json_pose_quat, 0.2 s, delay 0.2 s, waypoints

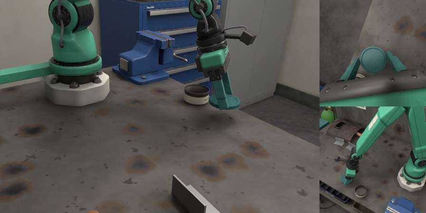R 337 224 58, 29 19 -94, 56 -83 0, 75. Camera 759 -332 359, -69 58 -44, 63 78 4
{"arm": {"position": [0.337, 0.224, 0.058], "rotation": [0.050, -0.942, -0.286, -0.168], "gripper": 0.075}}

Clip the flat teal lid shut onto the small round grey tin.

{"arm": {"position": [0.254, 0.239, 0.068], "rotation": [0.063, -0.916, -0.362, -0.161], "gripper": 0.065}}
